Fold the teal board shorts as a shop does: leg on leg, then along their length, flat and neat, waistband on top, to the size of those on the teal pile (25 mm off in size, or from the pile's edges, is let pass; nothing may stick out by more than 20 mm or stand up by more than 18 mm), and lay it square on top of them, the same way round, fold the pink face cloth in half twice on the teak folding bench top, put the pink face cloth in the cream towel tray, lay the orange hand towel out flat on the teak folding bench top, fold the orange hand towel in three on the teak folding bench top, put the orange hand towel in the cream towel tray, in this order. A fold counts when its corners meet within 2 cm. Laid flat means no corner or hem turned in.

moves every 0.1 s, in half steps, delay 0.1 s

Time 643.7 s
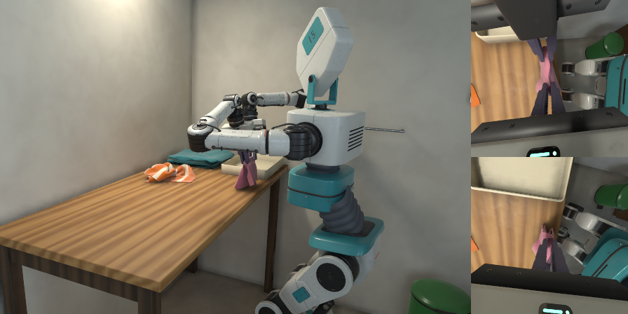C513 R520588635510596475591481463011e579522686 L512587617526595515591481464008e469547540

R525502491498500495500 L523502492498500495500
R517502495 L517502495498500496500
R510502498499500498500 L511500495
R504500500 L505500498499500498500
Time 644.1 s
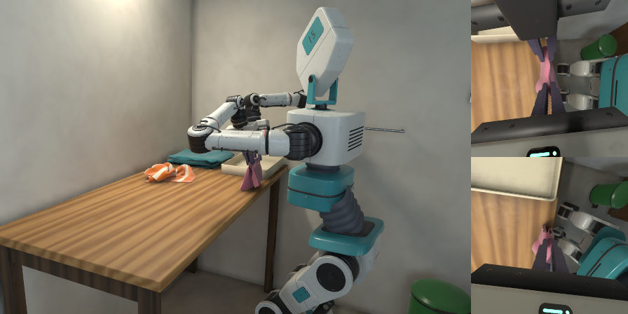C513 R524588633512596473590478463011e581523688 L516588616529595514591478464008e470548541

hold
R500500500
hold
hold
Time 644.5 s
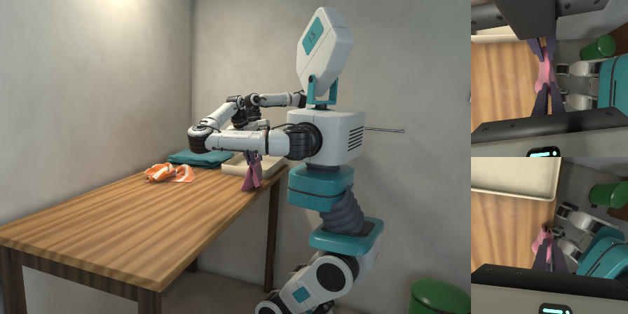C513 R525588633513595473590477463011e582523688 L517588616529595514590477464008e470549541

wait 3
R502496499 L502498499
R505494498 L505494498499500498500
R511488495499500498500 L509488496
R515484494498498496500 L515484494499500498500
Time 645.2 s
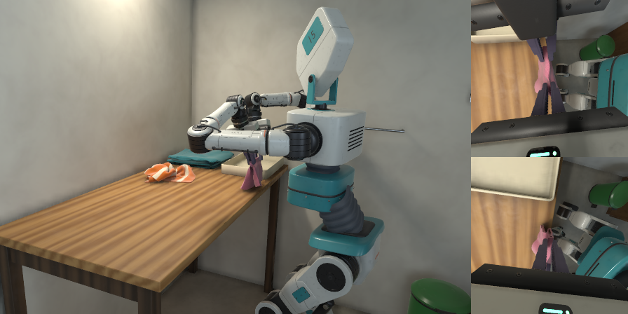C513 R525587633513595473590477463011e582523688 L517587615530594514590477464008e470548541

R520484491498498496500 L520484491498500496500
R526486489498500496500 L526488491498500495500
R529492487497500497500 L530494489498500495500
R531500486497500497500 L534500487
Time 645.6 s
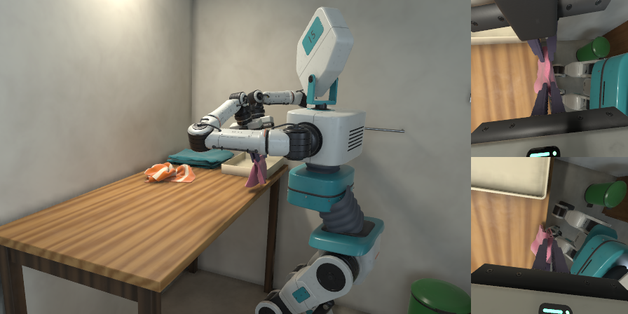C513 R530584631516595472590474464011e584521688 L522584613532594513590474464008e470547541

R534504487498500496500 L536504487498500496500
R534506487498500495500 L533508486498500495500
R527510488498500495500 L527512488498500495500
R518516492e505500502 L518514492498500496500
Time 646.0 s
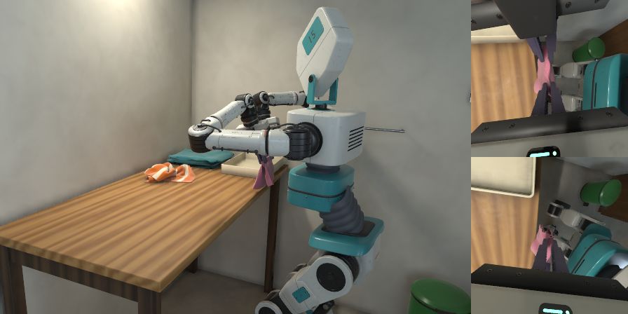C513 R538585628518594470589471464011e587522690 L530585610535593512589471465008e470548542

R511518495499500498500 L511516495498500496500
R507518497499500498500 L505520498
R504516498499500498500 L504518498
R500512500 L502510499501500497500
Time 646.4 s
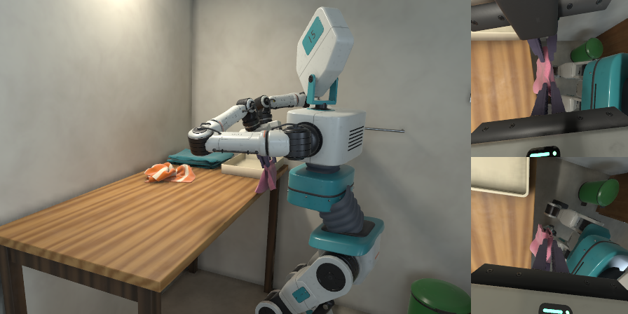C513 R540589627520593470588469464011e588523690 L532589609536592511589469465008e470551542

R500506500 L500504500
hold
hold
hold
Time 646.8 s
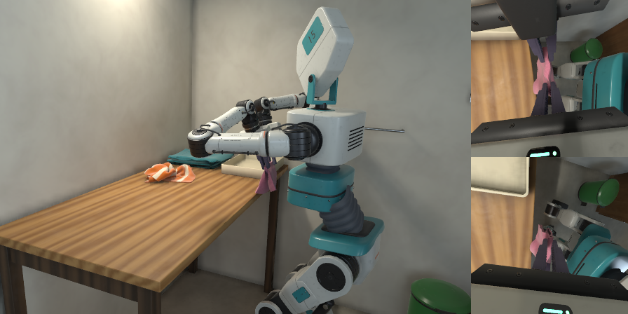C513 R540590627520593470588469465011e588524690 L532590609537592512588469465008e470552541

R502502499 L502504499
R504508500 L504508498
R506514499499500498500 L507514497
R507518497 L509518496497502499500
R507522497499500498500 L507522497
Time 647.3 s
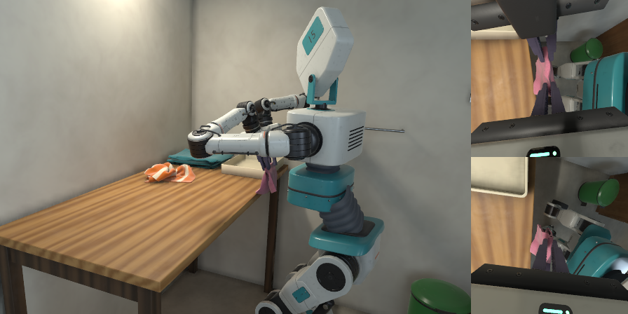C513 R541592627520593470588469465011e588524691 L533591609537592512588469465008e470553541

R506522499 L505522498
R501518502499500498500 L502518499498500496500
R495514502498500496500 L496514502498500495500
R487510506498500495500 L487512506498500495500
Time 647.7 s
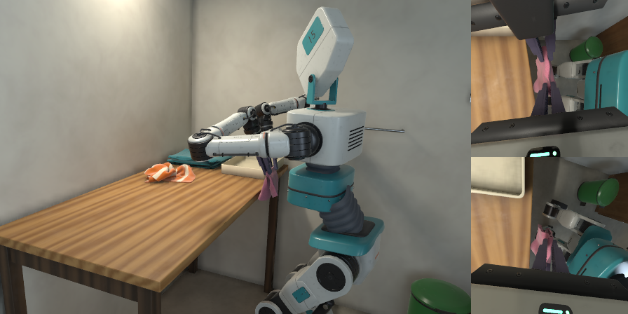C513 R542597626522592469588468465011e588527691 L534596609538592510588467464008e470556541

R480508509 L479510507
R474508511500500496500 L474508509498500496500
R470508511499500494500 L468506512498500495500
R468506512498500496500 L468506512498500495500
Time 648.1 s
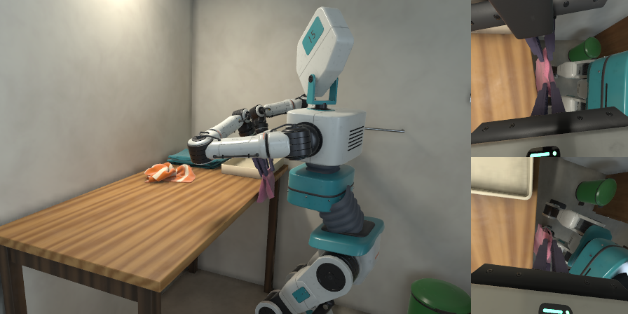C513 R538599628525591468586464465010e584528690 L530598610541591509587464465008e470558539

R471506513498500496500 L471506513498500495500
R474506511498500496500 L474506511
R475508509498500496500 L475506509498500496500
R474508509498500496500 L475508509498500496500
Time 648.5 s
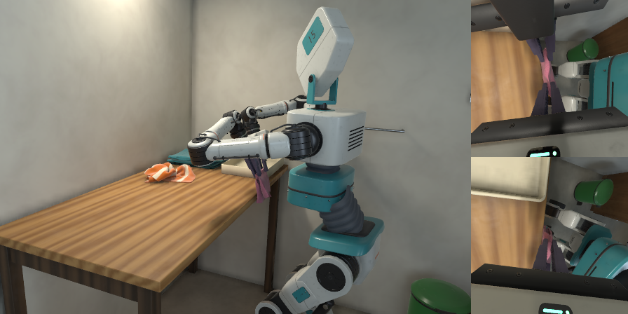C513 R531600631529590466585460466010e578530688 L523600613545589507585460465008e470559539

R474506511 L476508510498500496500
R476506510498500496500 L476508510498500496500
R476506510 L476506510498500496500
R475508509500500496500 L474506509498500496500
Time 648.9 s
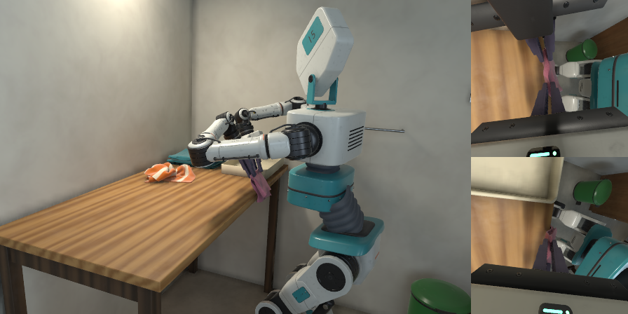C513 R526601633531588465584457466010e573532686 L519601615547588506584458466008e471560540

R475508509500500496500 L475508509498500496500
R476508510498500496500 L476508510498500496500
R476508510 L476508510498500496500
R476510510499500498500 L478510510498500496500
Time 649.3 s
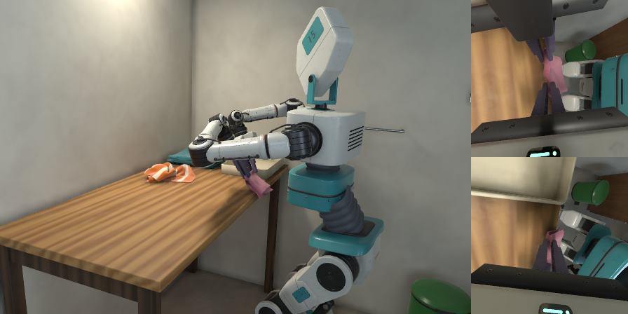C513 R520603635535587464582454467010e568534682 L512603617550586505582454466008e471560541

R476512510498500496500 L477512508498500496500
R477514508498500496500 L475512509498498496500
R477514508500500496500 L477514508498498496500
R478514510 L480514509498500496500
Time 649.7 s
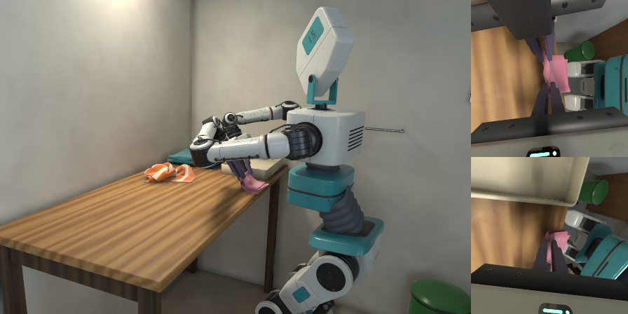C513 R515606637537585463581451468010e563537679 L507605620553585504581451467008e472561543

R478514510499500498500 L478514510498500496500
R478514510498500496500 L478514510498500496500
R477514508498500496500 L477514508498500496500
R475512509499500498500 L475512509498500496500
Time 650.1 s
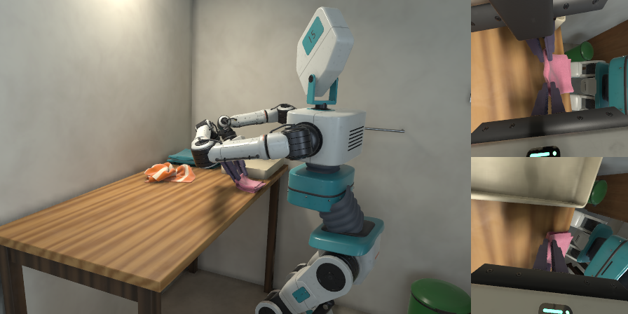C513 R510609639539584462579448468010e557541674 L502609622555583503579448468008e473562545

R476510510499500498500 L476510510
R476510510 L476510510499500498500
R478508510501500497500 L478510510
R480508509 L482508508
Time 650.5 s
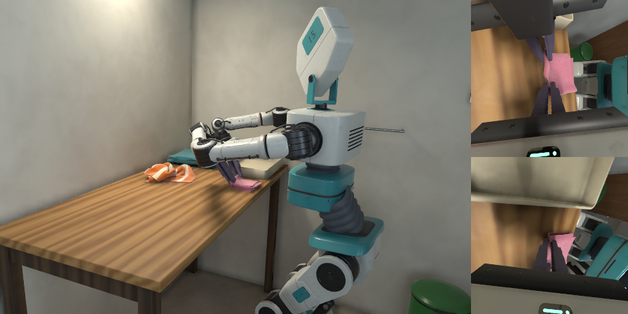C513 R505611641541582461578446469010e551544668 L497611624557582502578446468008e474562549

R483506505 L485508505
R489504505 L488506503500500500500
R493504503 L493504503
hold
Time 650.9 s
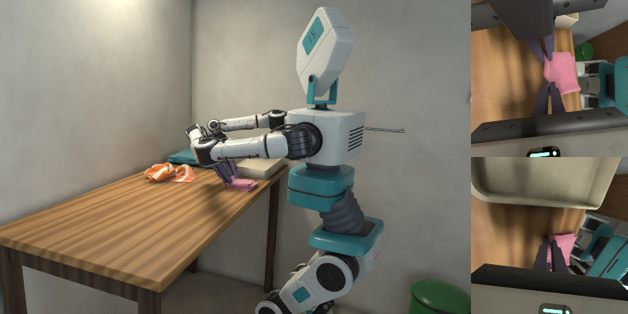C513 R501613643542582461578446469010e547546662 L494612625558582502578446468008e475562551

L498502501
R500500500
hold
R500500500500500500510 L500500500500500500511
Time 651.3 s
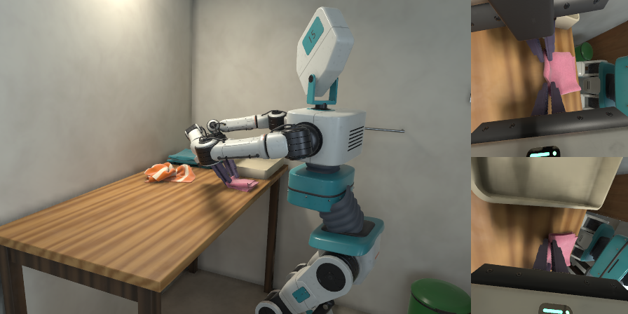C513 R501613643542582461578446469010e547547661 L493613625558582502578446468008e475562552

R504496498 L504498498
R507494497500500500520 L507496497500500500522
R507494497 L509494496
R507496497 L509494496
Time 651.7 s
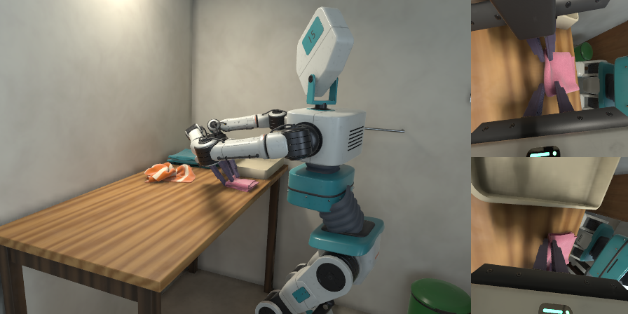C513 R502612642542582461578446469009e548546663 L494612625558581502578446468030e475562551

L505496498
R500498500 L501498502
R491496504499500503500 L491496504502500504500
R482492508501500508500 L482494508503500507500
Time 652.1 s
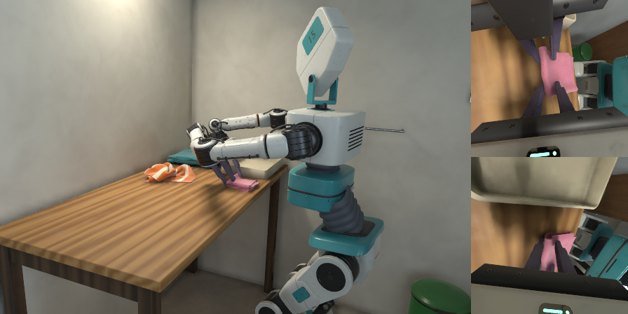C513 R503612642542582461578446469029e549545664 L495611624558582502578446468030e475562550

R476488510505500511500 L476488510505500511500
R476482510506500515500 L476482510507500516500
R478476510507500521500 L478474505509500520500
R486468513509500525500 L482468499509500525500
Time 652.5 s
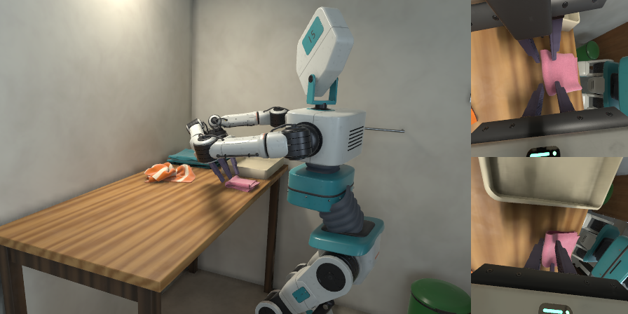C513 R498609644535586464582453467030e549542665 L490609626551586505582454467030e474559550

R501468517512502527500 L488466488509500526500
R518470521512502527500 L500470474512500527500
R533476521510500528500 L511478465513500529500
R542486517510498528500 L519488459512500527500
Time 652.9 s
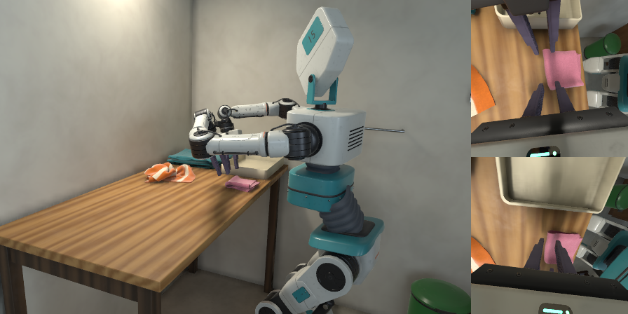C513 R497603647519594471589471464030e561533677 L488602625535593511589471464030e470554541

R546494510510498528500 L524496459510500528500
R542500506509500526500e585478539 L522500466509500526500
R525502502505500515500e550486520 L515500480506500515500
R509500500e513498505
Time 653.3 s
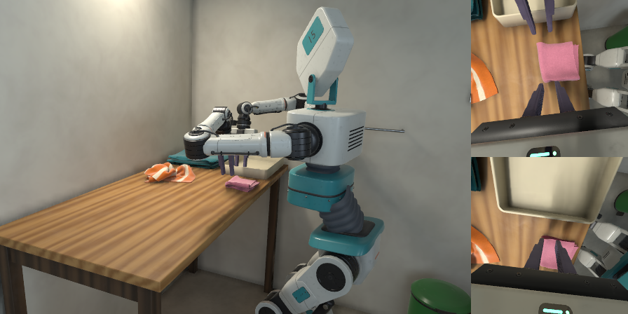C513 R507600651494598480593498462030e581527689 L492600615510597522593499463030e468552530

hold
hold
hold
hold
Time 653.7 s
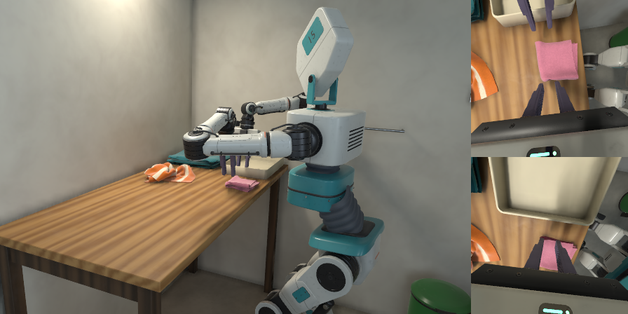C513 R508600651492598480593499462030e583526689 L493600614509597523593500463030e468552529

R503502497 L502500499
R507500495502500499495 L505500498500500500495
R512500493 L508500499
R516500487501500502490 L510500498500500500490
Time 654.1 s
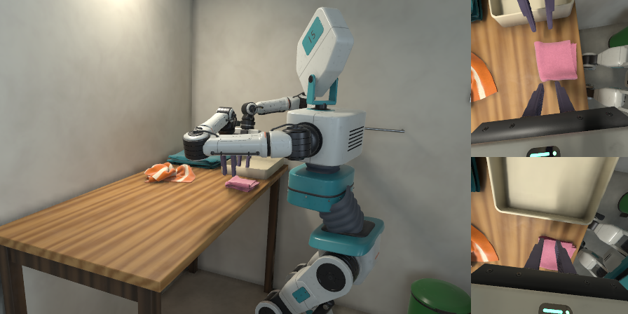C513 R509600650493598480593499463030e583526689 L494600614509597522593500463030e468552529

R519502483 L516500497
R522502481502500499486 L520500496498502501495
R525504478 L521500498
R525504476502500499495 L522500499500500500495
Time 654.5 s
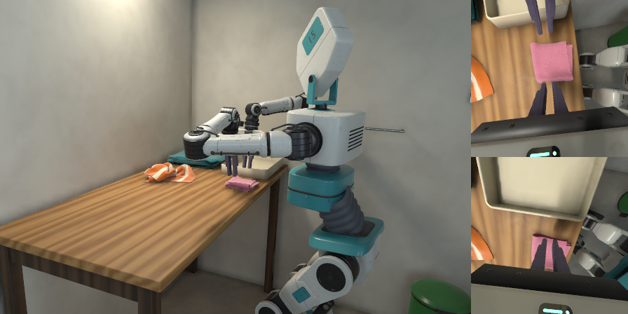C513 R514601646492598482593500463015e586525690 L497600614509597522593500462015e468552529

R523504477502500499500 L522500499
R521506478502500499497 L522500499500500500497
R521506478 L522500499
R521506478502500499495 L520500500499500498495
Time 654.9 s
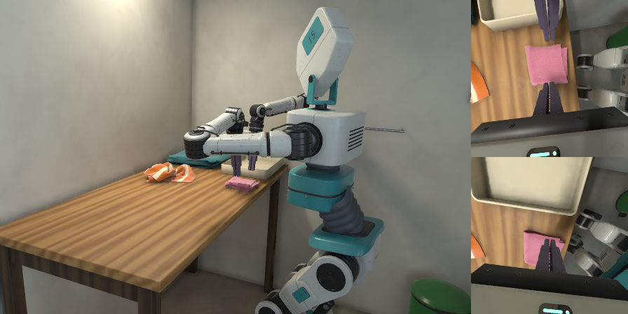C513 R519602641493598483593501462003e587525690 L502600613509597522593500462004e468552531

R518506477 L520500502
R517508475 L521500504
R518512472 L525502507
R518514470 L527506508
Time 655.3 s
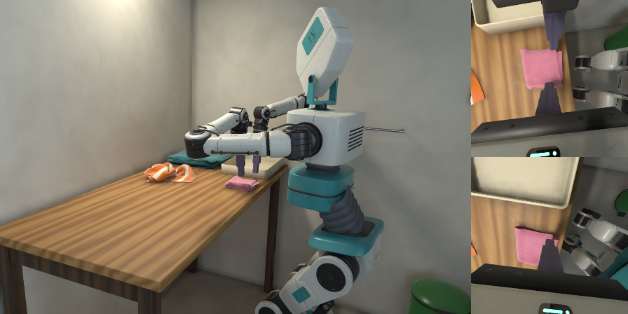C513 R522603636493598484593501462000e587524690 L506600614509597522593500462000e468552533

R516516471 L526510509
R512520473 L522512510
R509522481 L515514509
R505520491 L509518505
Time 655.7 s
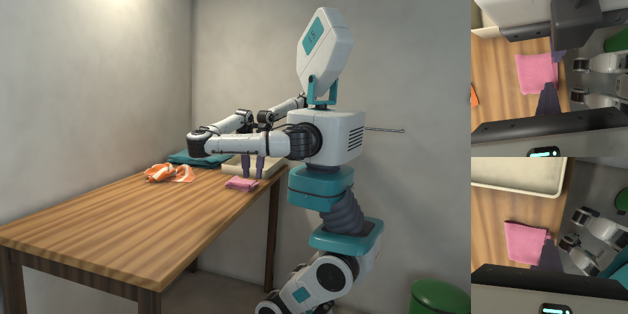C513 R526608629493598484593501462000e585525690 L512602616509597522593500462000e469552537

R502520495 L503522503
R501520497 L501526502
R500520500 L500528500
R500516500 L500524500
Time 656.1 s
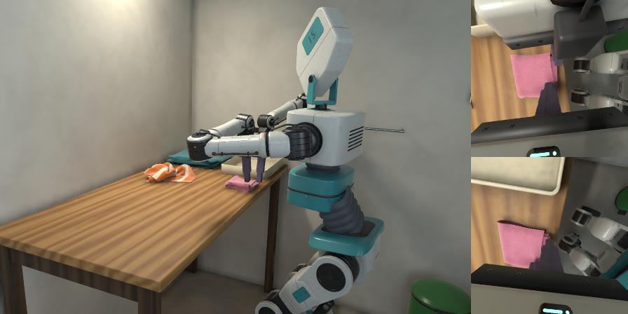C513 R526612628493598484593500462000e584526690 L513608617509597521593499462000e470555538

R500510500 L500518500
R500506500 L497512499
R500504500
L500502500
